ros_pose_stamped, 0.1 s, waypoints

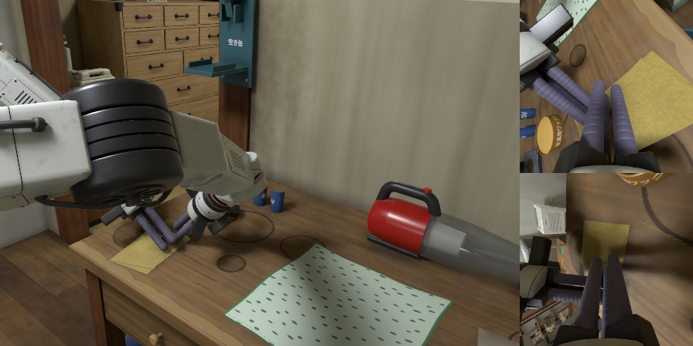R 726 -147 22, -1 67 -75, 88 -36 -33, 13. L 677 -159 24, 11 -75 -65, -90 20 -38, 13. Camera 163 -762 529, 74 54 -40, 60 -80 4
right_pose: {position: {x: 0.7262, y: -0.1475, z: 0.0224}, orientation: {x: -0.804, y: -0.476, z: -0.178, w: 0.308}}
right_gripper: {position: 0.0127}
left_pose: {position: {x: 0.6774, y: -0.1589, z: 0.0239}, orientation: {x: 0.507, y: -0.753, z: 0.377, w: 0.184}}
left_gripper: {position: 0.0128}

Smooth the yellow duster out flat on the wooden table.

right_pose: {position: {x: 0.7253, y: -0.1469, z: 0.0184}, orientation: {x: -0.806, y: -0.473, z: -0.176, w: 0.308}}
right_gripper: {position: 0.0130}
left_pose: {position: {x: 0.6759, y: -0.1500, z: 0.0196}, orientation: {x: 0.502, y: -0.757, z: 0.377, w: 0.184}}
